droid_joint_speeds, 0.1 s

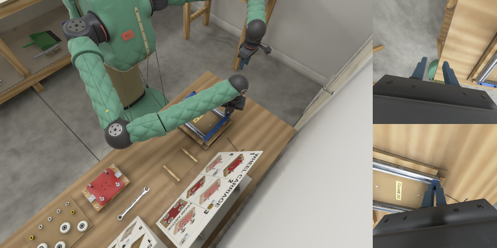R joints 83 25 -78 95 84 -99 -50, 796 15 89, 0 0 -100, 87 49 0, 7. L joints 89 57 -79 116 -86 99 59, 692 272 152, -1 0 -100, -1 -100 0, 40. Torso joints 595. Base. Camera 1018 -549 974, -32 37 -87, 74 67 2

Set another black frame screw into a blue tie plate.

[-0.03, 0.03, -0.01, 0.02, -0.03, 0.03, -0.01, 1.00, 0.00, 0.00, 0.00, 0.00, 0.00, 0.00, 0.00, 0.64, 0.000, 0.000, 0.000, 0.00]
